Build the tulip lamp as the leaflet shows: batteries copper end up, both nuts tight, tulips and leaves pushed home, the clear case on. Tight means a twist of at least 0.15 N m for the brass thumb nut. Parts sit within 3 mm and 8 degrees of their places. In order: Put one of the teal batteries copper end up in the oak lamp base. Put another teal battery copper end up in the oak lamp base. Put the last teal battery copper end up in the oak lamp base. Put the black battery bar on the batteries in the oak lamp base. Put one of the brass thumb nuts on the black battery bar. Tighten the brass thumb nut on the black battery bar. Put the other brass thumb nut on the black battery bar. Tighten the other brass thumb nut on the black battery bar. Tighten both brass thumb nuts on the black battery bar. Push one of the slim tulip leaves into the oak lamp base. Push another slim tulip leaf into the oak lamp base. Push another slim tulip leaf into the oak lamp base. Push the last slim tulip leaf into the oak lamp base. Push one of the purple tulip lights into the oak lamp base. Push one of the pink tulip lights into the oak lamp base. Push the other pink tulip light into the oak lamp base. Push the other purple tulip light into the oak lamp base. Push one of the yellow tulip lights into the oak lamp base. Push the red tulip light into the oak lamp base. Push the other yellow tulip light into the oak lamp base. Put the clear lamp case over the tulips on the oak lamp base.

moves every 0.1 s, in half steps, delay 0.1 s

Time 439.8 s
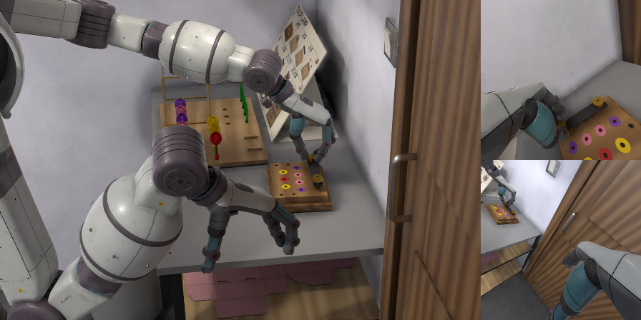C530 R494705528500600501590499543119t521487652i530630654m506630655e403735530 L534749692500600500400500503011t522459653i535427654m508427653e400664716

L502500500498514500500
hold
L502500500
L502500500500500500500
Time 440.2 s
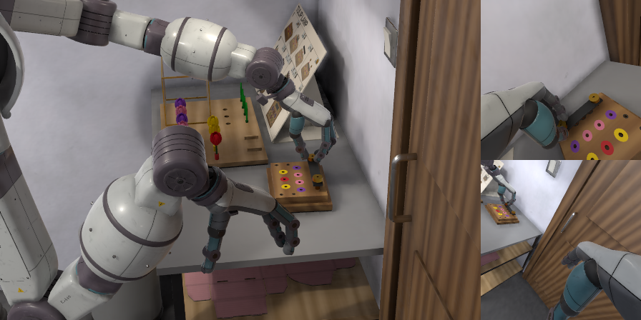C530 R494705528500600501590499543119t521487652i530630654m506630655e403735530 L535749692500600500401500512011t522459653i535427654m508427653e401663716

Lt500477492i497512496m500510496
L502498500500498500500t500492498i499504499m500503499
L502498500500494500500t500501500i500499500m500499500
L500496500500490500500
L498496498500482500500i500499500
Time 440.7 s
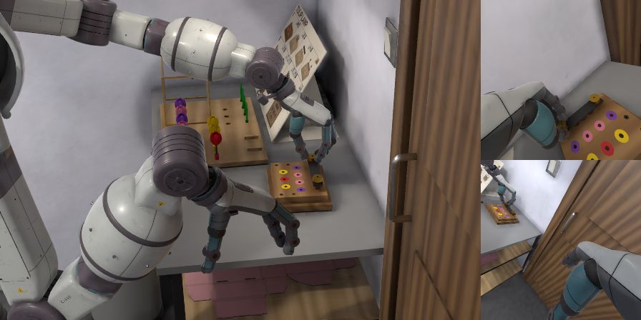C530 R494705528500600501590499543119t521487652i530630654m506630655e403735530 L535748692500600500400500509015t522461653i535425655m508426654e401663716

L498496498500464500500t500500499m500499500e489526493
L498496498500446500500t500502500i500497500m500497500
L498498498500436500500t500504499i500496499m500495499
L500498500502434500500t500503500i500495499
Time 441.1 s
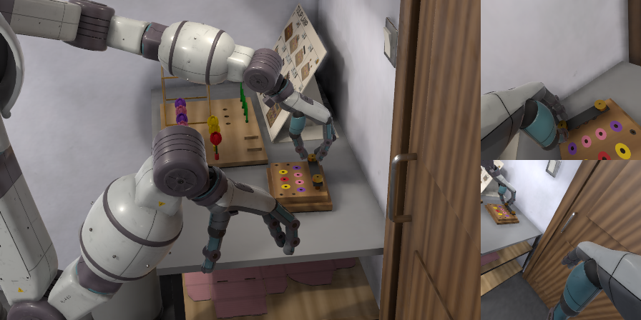C530 R493705528500600501590499543119t521487652i530630654m506630655e402735530 L534747692500600499402500480018t522462653i535423655m508423654e399669714

L500502498502434500500i500497500m500498500
L502502496502434500500t500501501i499499501
L500502498502434500500
L500502498502436502500i499500500m501499501e540514457
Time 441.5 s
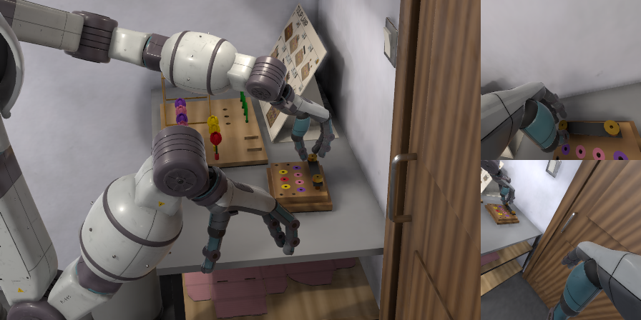C530 R494705528500600500590499543119t521487652i530630654m506630655e402735530 L534747692501600499422500437024t521465653i534419655m508420654e403675707

L502500498502442502500
L502500500502450502500
L500504500502470502500
L500506498
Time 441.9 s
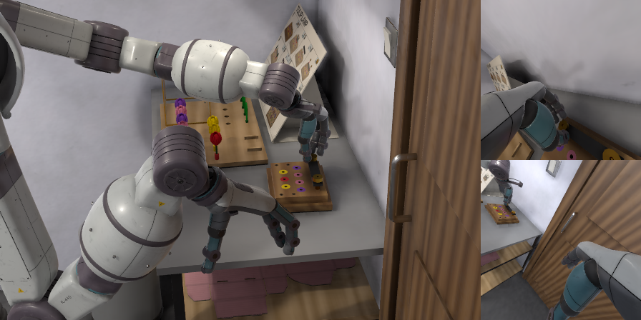C530 R494705528500600500590499543119t521487652i530630654m506630655e403735530 L535747692501600499452499412025t521465653i534419654m509419655e410677699

hold
L500504500
hold
hold
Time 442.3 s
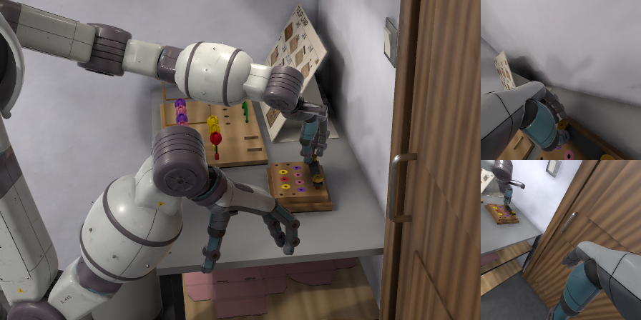C530 R494705528500600501590499543119t521487652i530630654m506630655e403735530 L534748692500600499453500412025t521465653i534419654m509419655e411677699

hold
hold
L502498498500502500500t500496500i500503500m500504500
L502500498500504500500t500495500i500505500m500505500
L502500500500508500500t500495500m500505500
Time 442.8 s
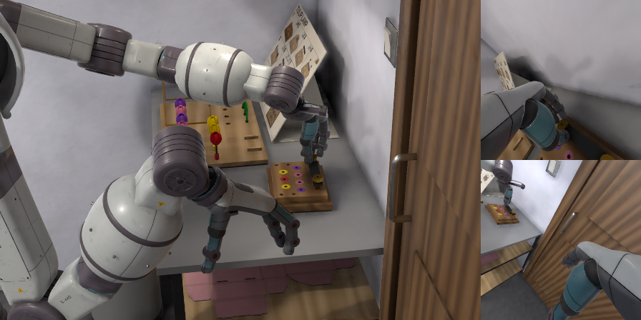C530 R494705528500600501590499543119t521487652i530630654m506630655e403735530 L535748692500600500452500412020t521462653i534422655m509422655e411677699

L500500500500512500500t500501500i500505500m500501500
L498500500500526500500t501489497i499504499m499505498
L496500498500546500500t502477492i498509496m499510495e468488539
L496500500500574498500t503470489i498512495m499514494
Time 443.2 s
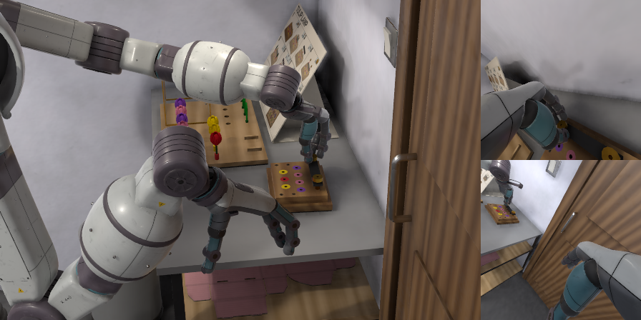C530 R494705528500600501590499543119t521487652i530630654m506630655e403735530 L535748692499600500436500423015t522460653i534424655m509424654e407676703

L496500502498594498500t502473490i498513495e448470562
L496500502498592498500t501472489i498514495m500514494e463456557
L500500502498580500500t499474490
L502502502498572500500t498476490m500512494
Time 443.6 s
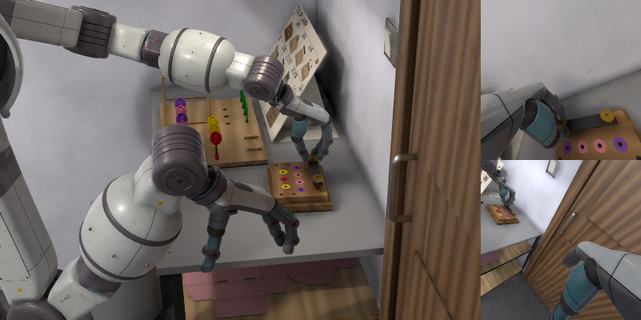C530 R493705528501600501590499543119t521487652i530630654m506630655e402735530 L534748692499600501403500475011t525456652i534424654m509426654e400668713

L502500500496566500500t498477491i497514495
L502500500498560498500t497478492i497513496m499511495
L504500500498556498500t497480493i497512496m499510496
L504500502498554500500
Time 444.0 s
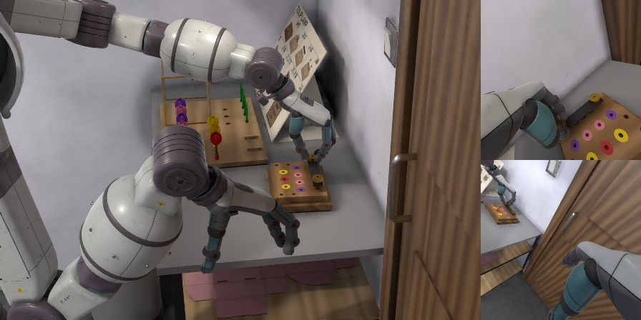C530 R493705528500600501590499543119t521487652i530630654m506630655e402735530 L534748693500600501402499520011t525457652i534424654m508426654e401664715

L504500502498554500500t496481493m500509496
L504502502500558500500t495482493i498512496m500507496
L504502502500562500500
L504502502500564500500t494483494e554502453
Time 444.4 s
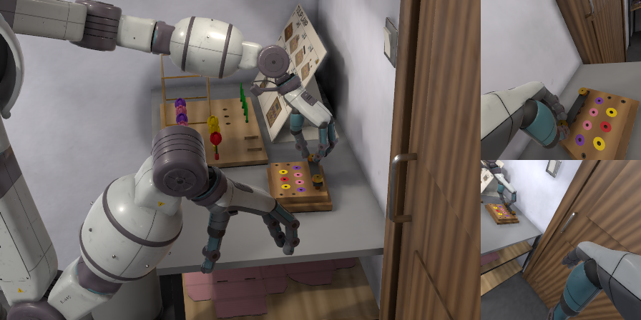C530 R493705528501600500590499543119t521487652i530630654m506630655e402735530 L535748693500600500418500557011t525457652i533423654m508427653e407666709

L506502501500566500500t494482494m501506497
L506504499500570500500t494481493i498514495m501506497
L504504496500556500500
L502504496500528502500
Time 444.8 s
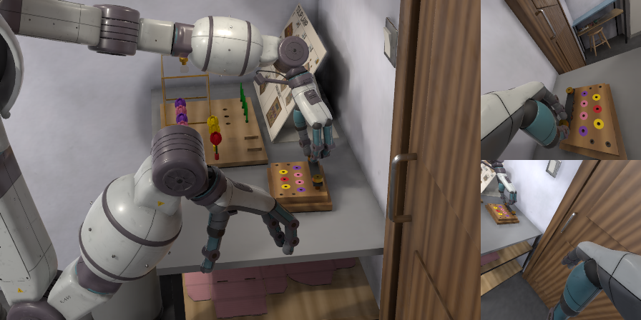C530 R493705528501600500590499543119t521487652i530630654m506630655e403735530 L535748693501600500451501587011t526457652i534423655m508428653e421664697

Lt492481493
hold
L500500500500500500500t490484494i498513496m500503499
Lt489489496i499511497m500501500
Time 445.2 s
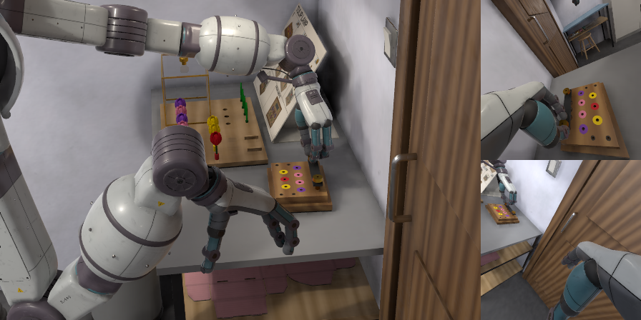C530 R493705528500600500590499543119t521487652i530630654m506630655e402735530 L535748693501600500453500588011t526457652i534423655m508428653e423664695

Lt491493497i499508497m501499500
Lt493498499i499506498m501497501
Lt496500500i499504499m501496501
Lt501501501i499503499m500498501
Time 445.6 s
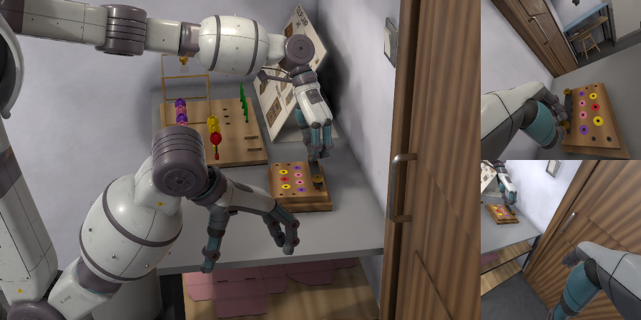C530 R493705527500600501591499543119t521487652i530630654m506630655e403735530 L536747692501600500454501589011t518456651i534424654m509426654e422664695

Lt502501501m500501500
L500502500500500500500t502500500
hold
L500502502t502499500i500502500
hold
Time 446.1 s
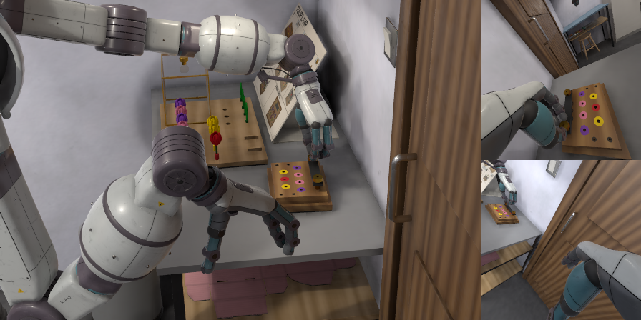C530 R493705528500600501590499543119t521487652i530630654m506630655e403735530 L536747692501600500454501589011t520457652i533425654m509427654e422664695

L500500500500500500500
hold
Lt501498500i500503500m500501500
hold
hold
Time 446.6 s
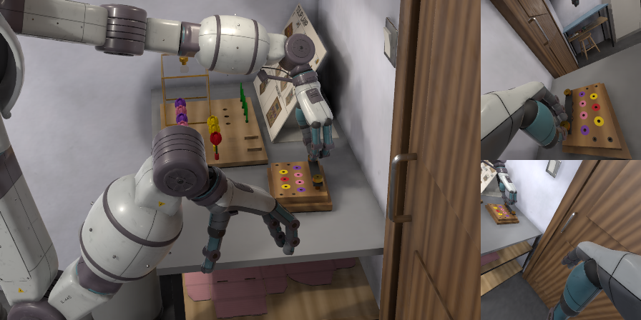C530 R494705528500600501590499543119t521487652i530630654m506630655e403735530 L536747692502600500454501589010t520457652i534426654m509428654e422664696

L498506500500498502500t500499500i500501499
L498508500500496502500t500501500i500499500m500499500
L498508500500490502500
L496506500500484502500t501501500i500498500m500498500
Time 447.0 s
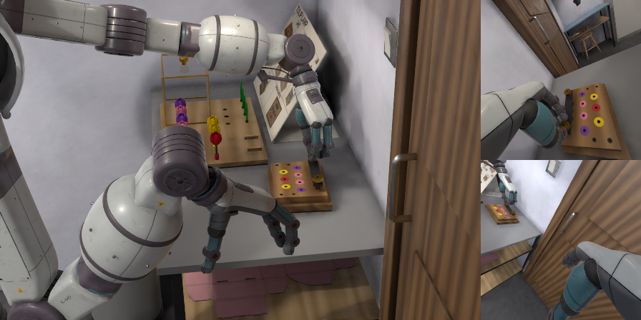C530 R494705527500600501590499543119t521487652i530630654m506630655e403735530 L536747692501600500451501587011t519458652i534426654m509427654e421664696

L496504502500466502500t501502500m500498500
L496502504500442500500t501503500i500497500m500497500
L494502501500432500500t502505500i500496500m500496500e421506571
L494500499498432498500t502505500i499496500
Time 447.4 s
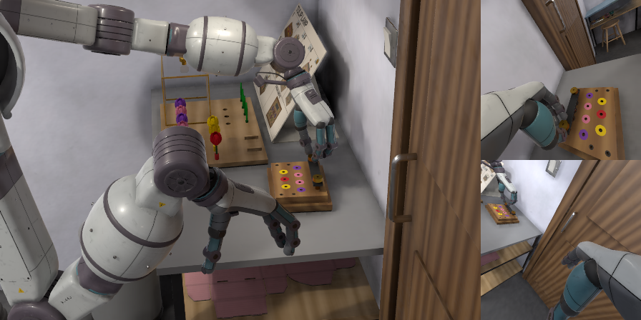C530 R494705528500600501590499543119t521487652i530630654m506630655e403735530 L535748693499600501424499565017t519460652i534422654m509424654e410666707

L498498498498436498500t501502500i499497500
L498500496498438498500e457504530
L498500496500440498500t500499500e463524515
L496502496500440498500t500500501m500498500e462550497
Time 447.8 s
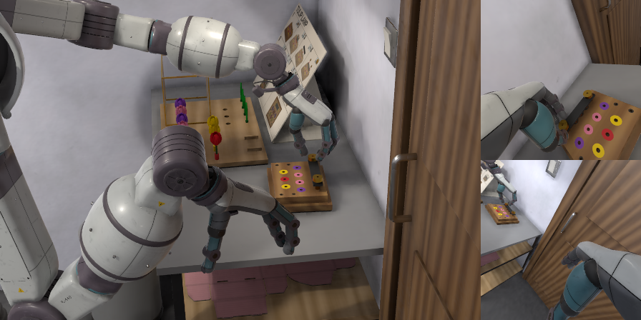C530 R494705528500600501590499543119t521487652i530630654m506630655e403735530 L535747693499600500403499525021t520463652i533419654m509422654e401667714

L498504496500436498500t501501501e468572479
L500504498500432498500i500501500m500498500e473584461
L498508498500424498500t501501500m500499501e487584449
L500506498502414500500e505566442
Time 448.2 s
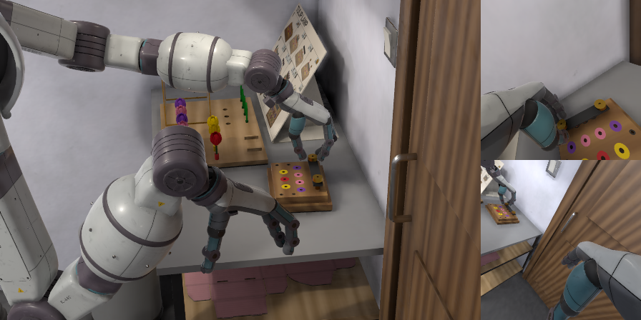C530 R493705528500600501590499543119t521487652i530630654m506630655e403735530 L534748692500600498403499477023t521463653i533419654m509420654e396683707

L502508496504410500500
L506506499504410500500
L506502501504420500500
L504502500504450500500
